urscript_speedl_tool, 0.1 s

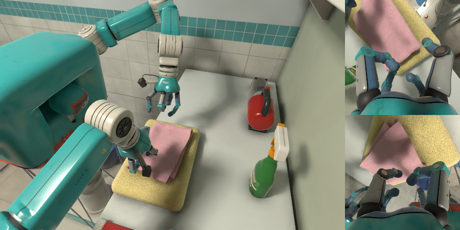R -78 448 349, 19 92 36, -95 8 30, 60, tips 0 -9 120, 19 0 91, 0 64 123, -19 0 91. L -22 430 508, -8 94 -34, -96 2 28, 61, tips 0 58 123, 19 0 91, 0 -16 123, -20 0 91. Camera 568, 0 66 76, 100 0 0

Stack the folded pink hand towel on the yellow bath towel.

speedl(in_tool([0.035, -0.069, 0.002, -0.12, -0.45, -0.10]), a=5) # right
rq_move(133) # right
set_thumb([0.000, 0.000, 0.000]) # right
set_index([0.000, 0.000, 0.000]) # right
set_middle([0.000, 0.000, 0.000]) # right
set_ring([0.000, 0.000, 0.000]) # right
speedl(in_tool([-0.007, -0.038, -0.072, -0.15, -0.04, 0.14]), a=5) # left
rq_move(132) # left
set_thumb([0.000, 0.000, 0.000]) # left
set_index([0.000, 0.000, 0.000]) # left
set_middle([0.000, 0.000, 0.000]) # left
set_ring([0.000, 0.000, 0.000]) # left
